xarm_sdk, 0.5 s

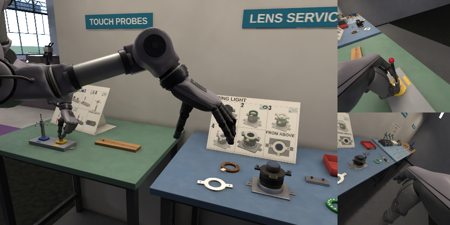R 585 -427 1204, 7 3 -100, 91 -41 5, 96, tips 15 -12 123, 26 105 124, 5 106 125, -16 106 122, -40 102 103. L 185 358 941, -39 -17 -91, -62 78 12, 7, tips 14 -31 124, 22 -61 126, 5 -45 63, -12 -43 56, -28 -39 51. Base. Camera 348 -873 1399, 31 91 -28, 95 -32 2
right.set_servo_cartesian([585.3, -426.9, 1204.0, 177.1, -3.1, 65.7])
right.set_gripper_position(850)
right.move_thumb(15.0, -12.0, 123.1)
right.move_index(25.9, 105.4, 124.4)
right.move_middle(5.0, 106.3, 125.3)
right.move_ring(-16.1, 106.2, 121.7)
right.move_little(-39.7, 102.0, 103.2)
left.set_servo_cartesian([185.1, 358.4, 941.3, 172.4, -23.9, -138.2])
left.set_gripper_position(63)
left.move_thumb(14.0, -30.7, 124.1)
left.move_index(21.6, -60.7, 125.8)
left.move_middle(5.0, -44.9, 63.0)
left.move_ring(-11.8, -43.2, 55.6)
left.move_little(-27.6, -39.3, 51.1)
base.move(0.0, 0.0, 0.0)

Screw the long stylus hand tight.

right.set_servo_cartesian([584.8, -426.8, 1203.7, 177.1, -3.0, 65.7])
left.set_servo_cartesian([180.7, 361.5, 940.9, 173.2, -24.0, -82.3])
left.set_gripper_position(43)
left.move_thumb(15.2, -33.2, 124.1)
left.move_index(22.0, -61.7, 125.0)
left.move_middle(5.0, -43.4, 73.8)
left.move_ring(-11.6, -39.9, 65.7)
left.move_little(-27.4, -37.7, 59.7)
base.move(0.1, 0.0, 0.0)
